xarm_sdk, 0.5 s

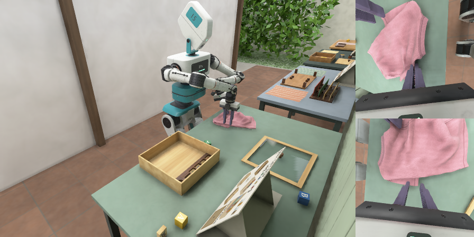R 431 -36 45, 0 0 -100, 99 13 0, 36. L 327 134 24, 42 3 -91, -90 -5 -42, 3. Base. Camera 1051 -1226 801, -60 64 -48, 74 67 -3
right.set_servo_cartesian([430.8, -35.9, 44.9, -179.9, -0.1, 97.3])
right.set_gripper_position(238)
left.set_servo_cartesian([327.3, 133.9, 24.2, -155.0, 0.4, -86.4])
left.set_gripper_position(22)
base.move(0.0, 0.0, 0.0)

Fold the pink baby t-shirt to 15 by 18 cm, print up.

right.set_servo_cartesian([435.6, -39.2, 15.2, -179.8, -0.1, 97.3])
left.set_servo_cartesian([327.3, 133.9, 23.9, -155.2, 0.4, -86.4])
left.set_gripper_position(9)
